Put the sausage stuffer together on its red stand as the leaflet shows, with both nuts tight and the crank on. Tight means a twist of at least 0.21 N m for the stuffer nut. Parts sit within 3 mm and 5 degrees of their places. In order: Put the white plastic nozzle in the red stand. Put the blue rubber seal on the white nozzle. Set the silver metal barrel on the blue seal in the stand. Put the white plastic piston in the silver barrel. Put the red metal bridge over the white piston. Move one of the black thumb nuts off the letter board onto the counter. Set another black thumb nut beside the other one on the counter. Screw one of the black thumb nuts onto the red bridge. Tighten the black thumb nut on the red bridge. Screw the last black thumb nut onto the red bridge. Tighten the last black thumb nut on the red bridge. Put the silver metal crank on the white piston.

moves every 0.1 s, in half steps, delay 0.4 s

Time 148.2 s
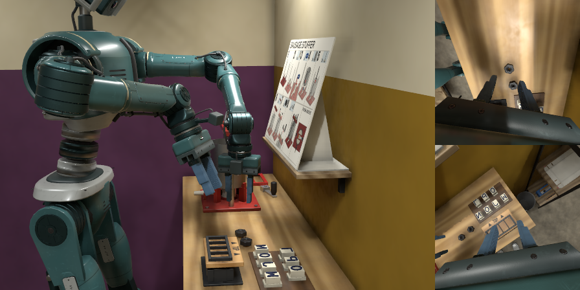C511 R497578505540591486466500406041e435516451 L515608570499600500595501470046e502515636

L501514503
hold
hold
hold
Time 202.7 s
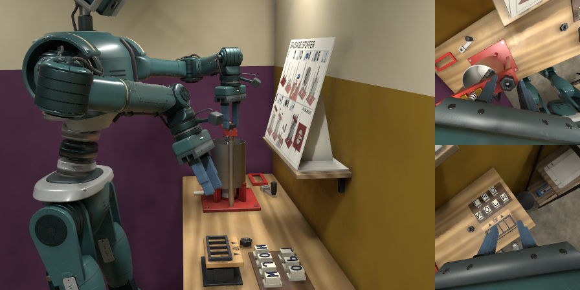C511 R497578505540591486466500406041e435516451 L511563629500600500443500418043e479520694

L500500500500438500500
L500500500500438500500
L500500500500440500500
L500500500500440500500
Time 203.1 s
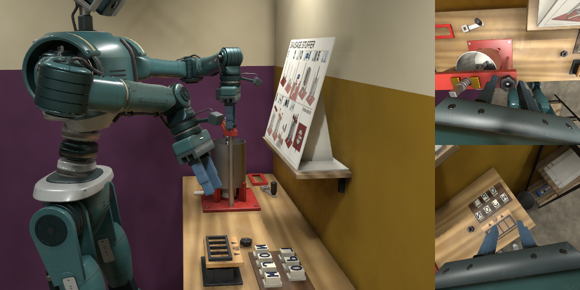C511 R497578505540591486466500406041e435516451 L511563629500600500490500400043e479521694

L500500500500440500500
L500500500500440500500
L500500500500438500500
L500500500500438500500
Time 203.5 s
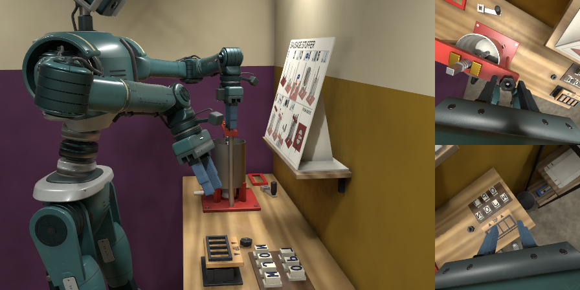C511 R497578505540591486466500406041e435516451 L511563629500600500536500407043e478521694

L500500500500440500500
L501500498500440500500
L501500498500440500500
L500500500500438500500
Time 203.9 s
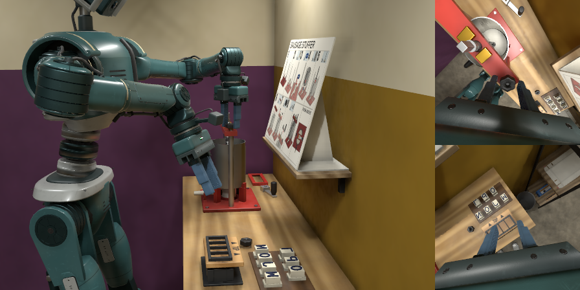C511 R497578505540591486466500406041e435516451 L511563628500600500570500429043e478521694

L500500500500438500500
L500500500500440500500
L498500499500440500500
L498500499500438500500
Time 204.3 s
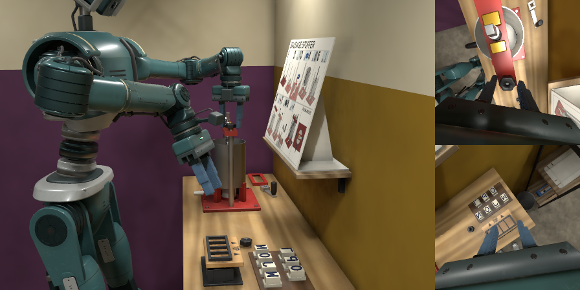C511 R497578505540591486466500406041e435516451 L511563628500600500595500467043e478522694

L500500500500438500500
L502500501500440500500
L502500501500440500500
L500500500500440500500
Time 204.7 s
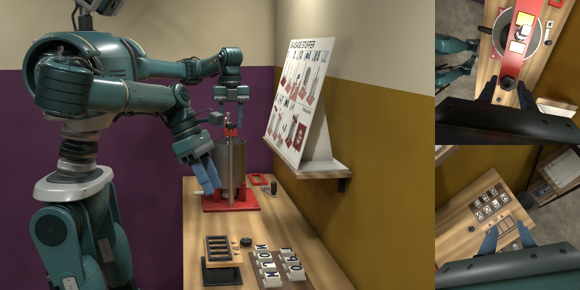C511 R497578505540591486466500406041e435516451 L511563628500600500599500514043e478522695

L500500500500438500500
L500500500500446500500
L500500500500470500500
hold
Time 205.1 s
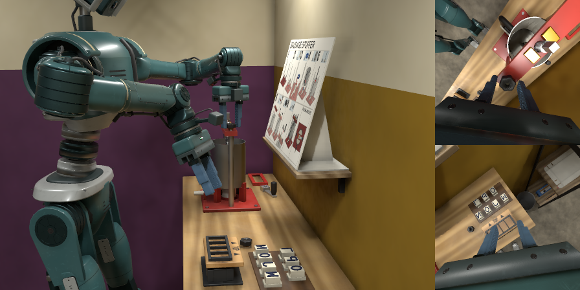C511 R497578505540591486466500406041e435516451 L512563628499600500579501561043e478523695

hold
hold
hold
hold
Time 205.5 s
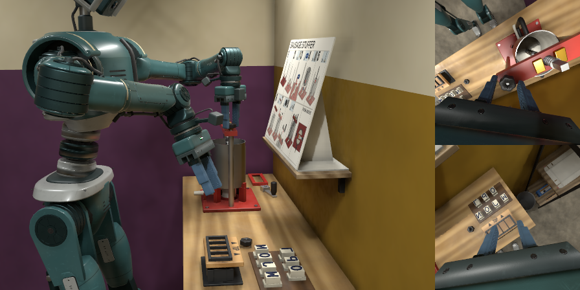C511 R497578505540591486466500406041e435516451 L512563628500600500561501579043e478523695

hold
L498500499500500500497
hold
L500500500500500500497
hold
L500500500500500500497
L500500500
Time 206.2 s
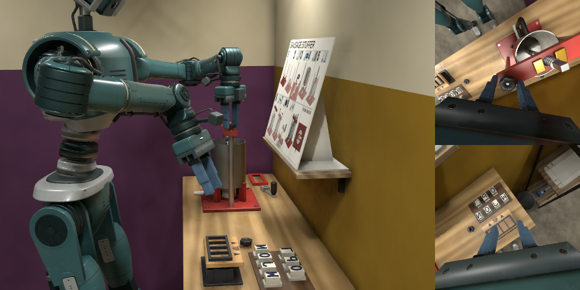C511 R497578505540591486466500406041e435516451 L512563628500600500561501579040e478523695

L500500500500500500497
hold
L500500500500500500497
hold
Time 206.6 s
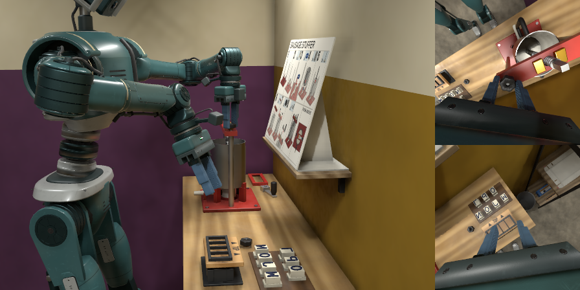C511 R497578505540591486466500406041e435516451 L512563628500600500561501579034e478523695

L498500499500500500497
hold
L500500500500500500497
hold
